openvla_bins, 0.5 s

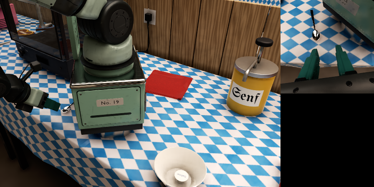R -299 38 801, 33 31 89, 89 20 -41, 37. Camera 573, 0 -83 -55

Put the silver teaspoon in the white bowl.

131 112 205 144 138 139 99
